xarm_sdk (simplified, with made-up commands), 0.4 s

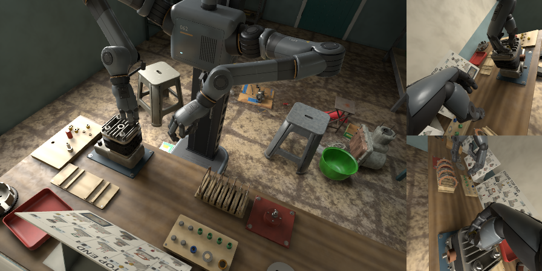R 501 -74 201, -7 -7 -100, 68 72 -10, 3, tips 16 36 123, 24 56 124, 6 57 124, -14 43 57. L 505 145 243, 0 0 -100, -83 56 0, 47, tips 17 -15 124, 26 -78 125, 6 -78 125, -13 -40 66. Base. Camera 1014 400 832, -65 -24 -72, -43 90 9
right.set_servo_cartesian([500.6, -73.9, 201.1, -174.4, -0.4, 136.6])
right.set_gripper_position(30)
right.move_thumb(16.3, 36.3, 123.5)
right.move_index(24.3, 55.8, 124.0)
right.move_middle(5.6, 56.7, 123.8)
right.move_ring(-13.6, 43.2, 56.7)
left.set_servo_cartesian([505.1, 144.5, 242.7, 179.9, -0.1, -124.4])
left.set_gripper_position(418)
left.move_thumb(16.5, -14.7, 123.6)
left.move_index(26.4, -78.5, 124.9)
left.move_middle(5.6, -78.4, 124.8)
left.move_ring(-13.1, -40.1, 66.2)
base.move(0.0, 0.0, 0.0)

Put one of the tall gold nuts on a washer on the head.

right.set_servo_cartesian([500.7, -70.7, 200.1, -172.5, -0.7, 96.7])
right.set_gripper_position(0)
right.move_thumb(19.2, 55.9, 116.3)
right.move_index(23.4, 47.3, 120.5)
right.move_middle(5.6, 49.9, 120.7)
right.move_ring(-13.5, 43.3, 56.7)
left.set_servo_cartesian([505.2, 144.2, 242.9, 179.9, -0.1, -124.4])
left.set_gripper_position(420)
left.move_thumb(16.4, -14.9, 123.6)
left.move_index(26.3, -79.2, 125.0)
left.move_middle(5.6, -78.7, 124.8)
left.move_ring(-13.4, -40.0, 65.5)
